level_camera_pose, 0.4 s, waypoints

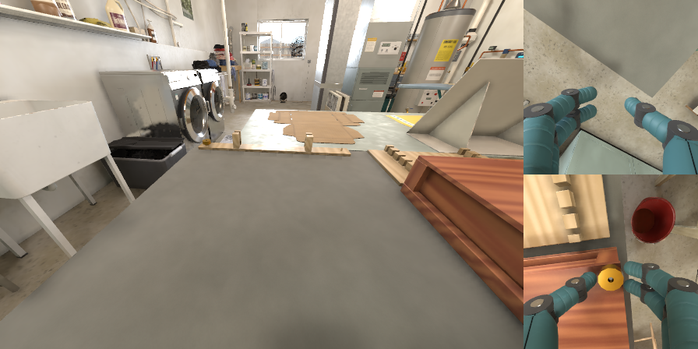R 665 136 273, -1 100 0, 98 1 -19, 30, tips 0 -25 146, 12 23 146, -12 23 147. L -313 138 108, 0 100 0, 43 0 -90, 31, tips 0 25 146, 12 -23 146, -12 -24 147. Base. Head -30 32. Camera 249, 0 53 85, 100 0 0
R666534318499600500598501481030t500500500i500500500m500500500 L422534277500600500543500410031t500500500i500500500m500500500 B500500500 E500500

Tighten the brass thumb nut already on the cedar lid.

R666534318499600499595501530030 E501500
